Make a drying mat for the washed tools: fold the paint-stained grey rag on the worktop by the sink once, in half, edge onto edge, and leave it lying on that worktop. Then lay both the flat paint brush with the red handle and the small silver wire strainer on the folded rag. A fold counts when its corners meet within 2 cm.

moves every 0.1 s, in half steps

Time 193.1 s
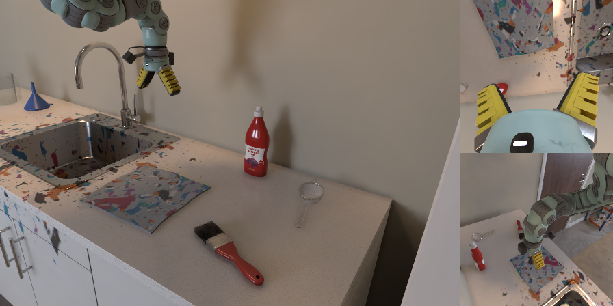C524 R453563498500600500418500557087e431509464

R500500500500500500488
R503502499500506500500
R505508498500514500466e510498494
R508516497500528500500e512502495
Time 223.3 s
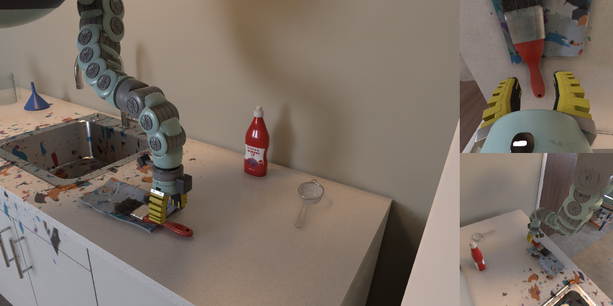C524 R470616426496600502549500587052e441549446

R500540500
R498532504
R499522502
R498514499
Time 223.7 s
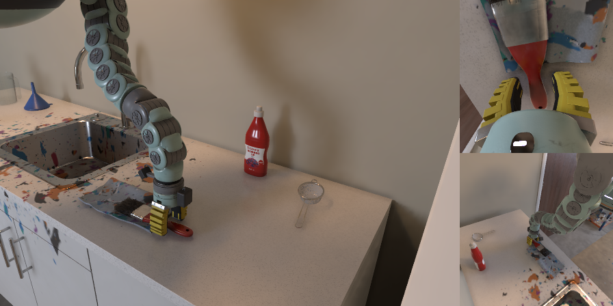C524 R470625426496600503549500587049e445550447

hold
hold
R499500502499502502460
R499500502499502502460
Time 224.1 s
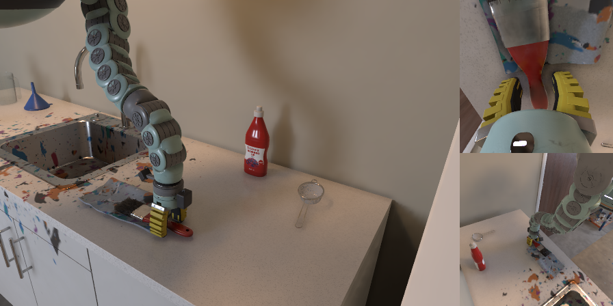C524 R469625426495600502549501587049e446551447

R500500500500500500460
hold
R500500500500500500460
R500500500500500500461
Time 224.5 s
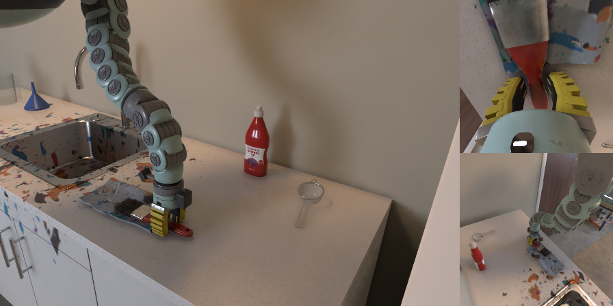C524 R469625426495600502549501587031e446551447

R500500500
hold
hold
hold
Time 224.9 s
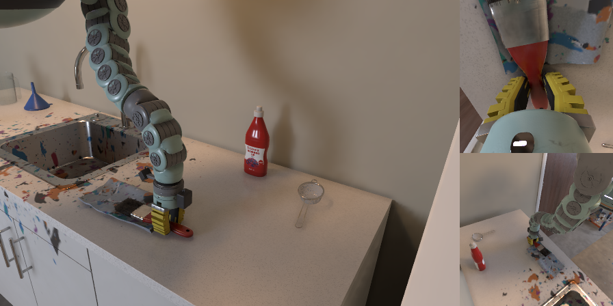C524 R469625426495600502549501587023e446551447

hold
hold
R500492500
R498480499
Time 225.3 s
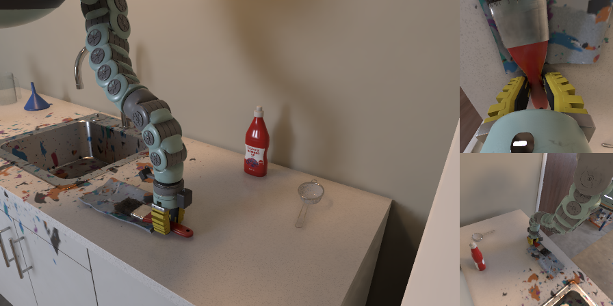C524 R469625426495600502549501587023e445551447

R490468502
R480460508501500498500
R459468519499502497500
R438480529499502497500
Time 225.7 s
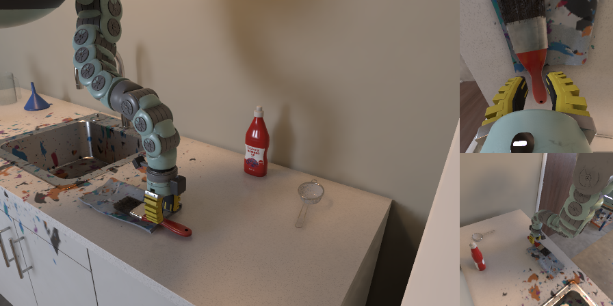C524 R465617428497600501550501587035e434549448

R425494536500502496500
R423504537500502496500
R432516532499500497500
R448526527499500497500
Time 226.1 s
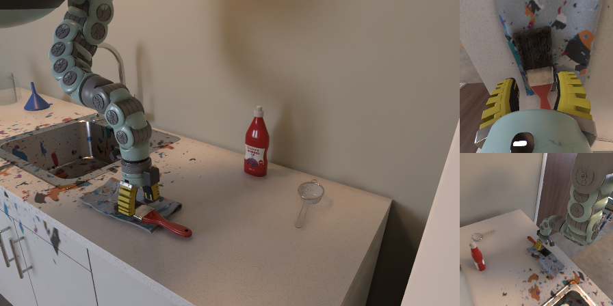C524 R449617435499600500550500587060e417549454

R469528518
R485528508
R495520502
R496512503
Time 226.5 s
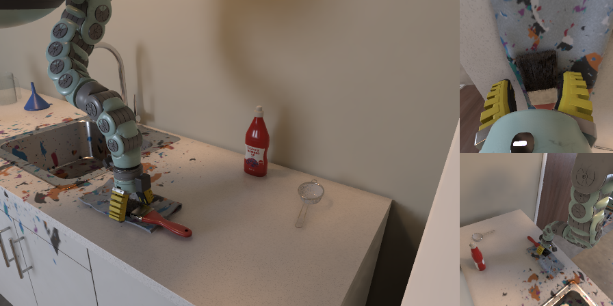C524 R445623438500600500550500586065e414551456

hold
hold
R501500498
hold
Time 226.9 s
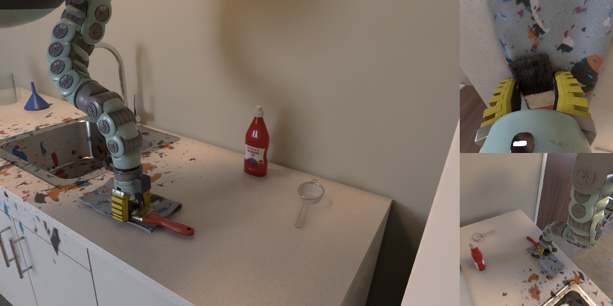C524 R445623438500600500550500586050e414551456

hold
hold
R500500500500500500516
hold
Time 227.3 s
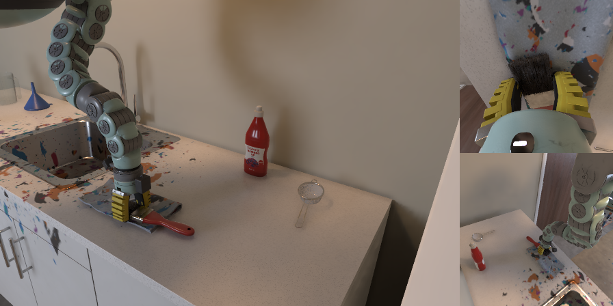C524 R445623438500600500550500586049e414551456

hold
hold
hold
hold
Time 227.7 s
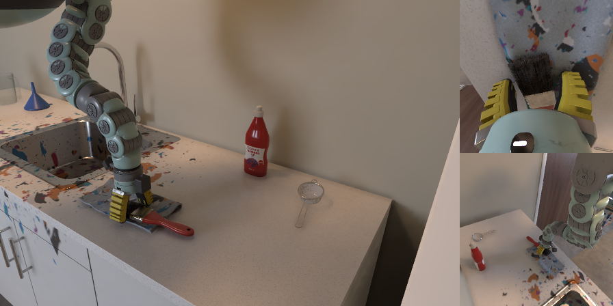C524 R445623438500600500550500586065e414551456

R503500499
R506500496500498500500
R513498493500496500500
R519498489500494500500
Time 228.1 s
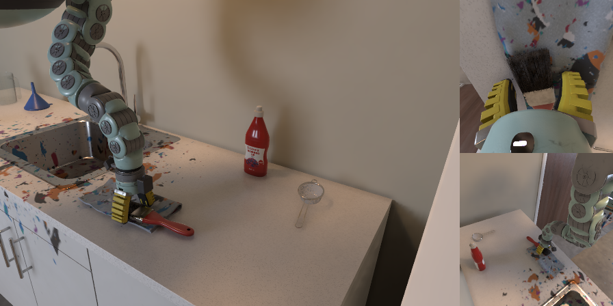C524 R446623437500600500549500587065e415551455

R524498488500492500500
R524500488500492500500
R518502491500494500500
R512502495
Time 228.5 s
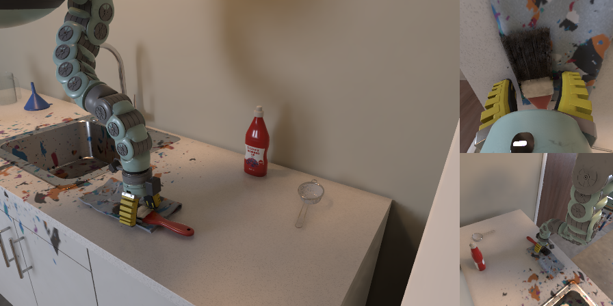C524 R451624434500600500544500590065e420552453

R506500496500498500500
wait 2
R502500501500500500460
R500500500500500500460
R500500500500500500460
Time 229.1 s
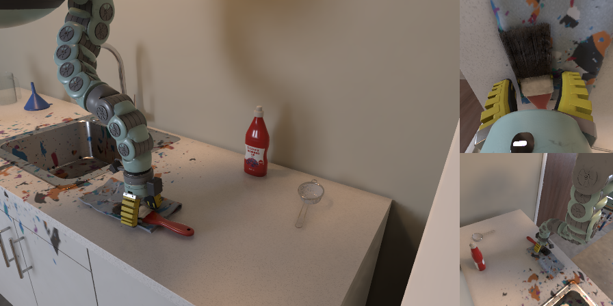C524 R452624434500600500543500590065e421552453

hold
hold
R500500500500500500460
R500500500500500500460
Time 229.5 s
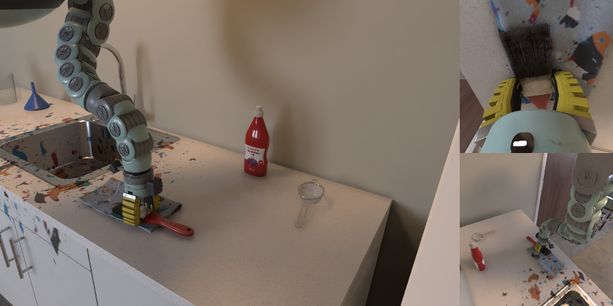C524 R452624434500600500544500590049e421552453

R500500500500500500490
R500500500500500500490
R500500500500500500490
R500500500500500500490
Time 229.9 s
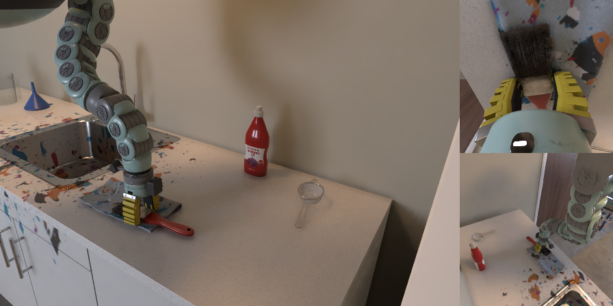C524 R452624434500600500543500590048e421552453

R500500500500500500490
hold
hold
hold
hold
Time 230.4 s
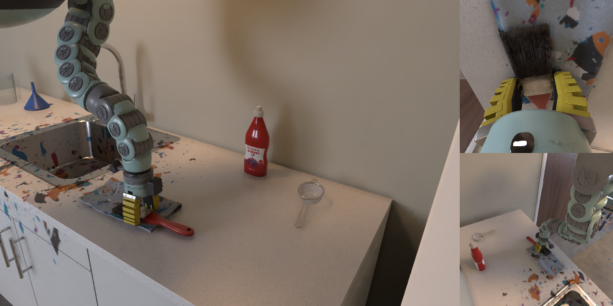C524 R452623434500600500543500590048e421552453

R500492500
R500484500
R495474502498502499500
R485468503
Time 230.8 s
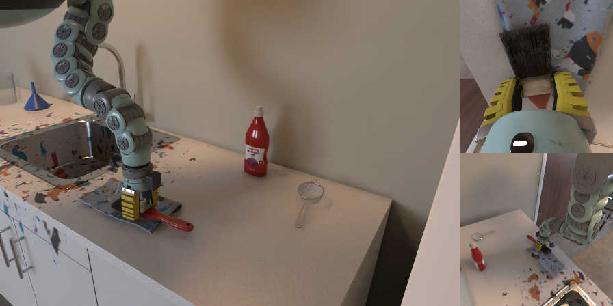C524 R451619435500600499544501590048e419550453

R470472514499506497500
R458482521498508495500
R446492531498508495500
R440500534497508496500e441490541
